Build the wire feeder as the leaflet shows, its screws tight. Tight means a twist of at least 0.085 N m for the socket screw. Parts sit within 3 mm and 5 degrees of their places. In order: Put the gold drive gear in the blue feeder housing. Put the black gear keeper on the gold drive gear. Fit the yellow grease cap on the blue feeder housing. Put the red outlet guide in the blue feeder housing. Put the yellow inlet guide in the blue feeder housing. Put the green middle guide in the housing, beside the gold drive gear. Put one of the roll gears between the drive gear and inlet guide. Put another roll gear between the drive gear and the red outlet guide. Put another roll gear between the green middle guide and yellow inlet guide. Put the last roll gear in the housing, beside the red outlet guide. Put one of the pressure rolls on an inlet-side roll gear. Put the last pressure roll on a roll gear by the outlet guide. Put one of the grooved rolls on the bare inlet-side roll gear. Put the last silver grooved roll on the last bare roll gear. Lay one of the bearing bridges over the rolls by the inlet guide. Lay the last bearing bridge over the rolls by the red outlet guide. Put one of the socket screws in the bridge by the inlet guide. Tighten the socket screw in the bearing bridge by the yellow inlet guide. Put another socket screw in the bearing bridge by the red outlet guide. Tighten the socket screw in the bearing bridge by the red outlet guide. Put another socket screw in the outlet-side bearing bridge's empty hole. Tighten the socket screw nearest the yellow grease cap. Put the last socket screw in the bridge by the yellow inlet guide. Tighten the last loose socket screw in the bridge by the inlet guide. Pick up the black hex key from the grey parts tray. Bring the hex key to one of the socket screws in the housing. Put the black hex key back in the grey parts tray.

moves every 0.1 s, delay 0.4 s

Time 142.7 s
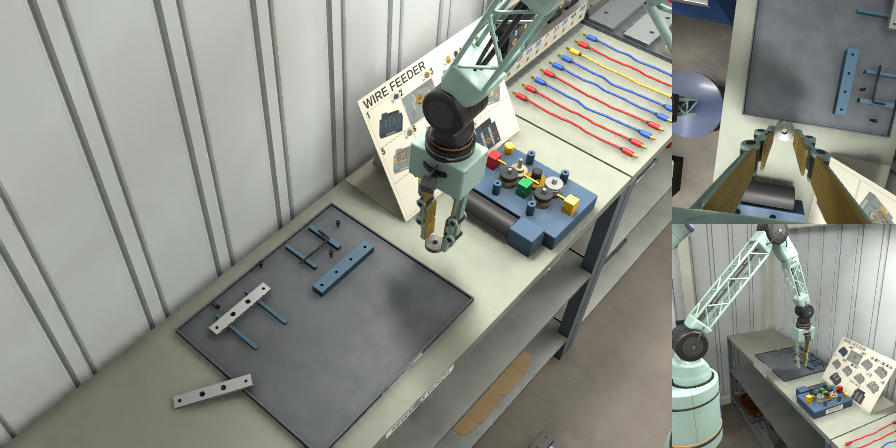C549 R547802504499600499424500565038e591613471

R540493546502490498500
R540493546501490499500
R540493545501490498500
R539493545502490498500
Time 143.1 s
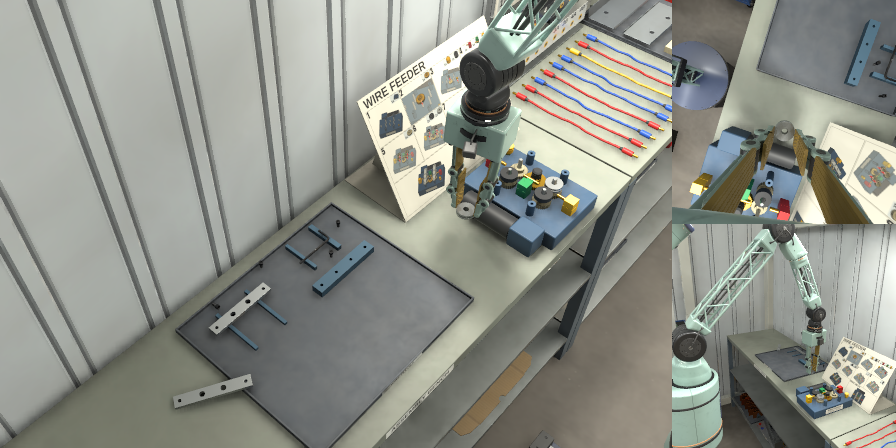C549 R564799524499600499415500552038e604612482

R537494542502490499500
R533496538502491499500
R524504527501494499500
R513511516501497498500
